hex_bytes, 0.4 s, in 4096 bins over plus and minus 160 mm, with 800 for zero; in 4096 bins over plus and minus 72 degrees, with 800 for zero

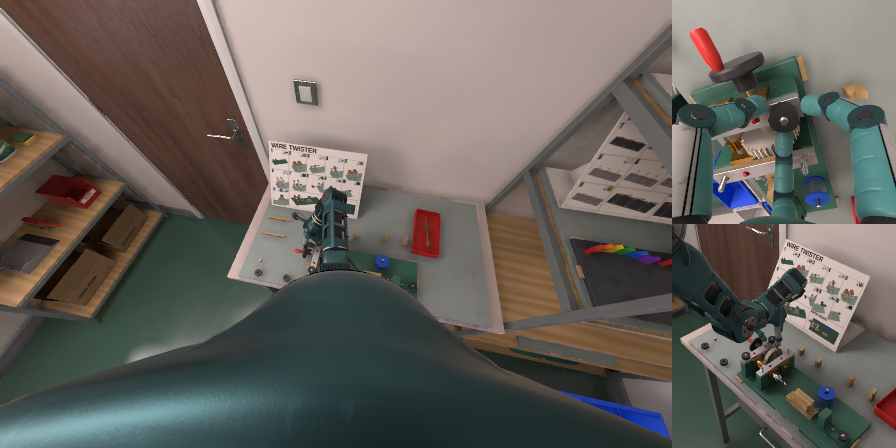R -66 799 378, 0 100 0, 86 0 50, 36, tips 0 -26 152, 23 13 153, -23 13 152. Base. Camera 919, 0 87 50, 100 0 0

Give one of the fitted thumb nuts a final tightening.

7FE7FF7FC8057FD7CDCA88008338027D47E97FF8247ED805800800800
